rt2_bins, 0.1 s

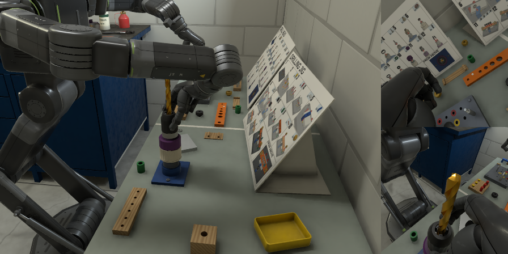R 437 -248 971, -44 -17 -88, -38 92 1, 52, tips 15 13 124, 24 80 125, 6 80 125, -10 40 66, -22 39 59. L 433 274 970, 0 -1 -100, -100 0 0, 33, tips 15 -14 108, 16 -80 109, 6 -44 74, -10 -41 66, -22 -40 60. Base. Camera 595 -978 1334, -13 88 -46, 99 14 -1

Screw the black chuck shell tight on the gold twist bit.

0 128 128 128 128 128 128 116 128 128 128 128 128 128 128 128 128 128 128 128 128 128 128 128 128 128 128 128 128 168 128 128 128 128 128 128 128 128 128 128 128 128 128 128 128 128 128 128
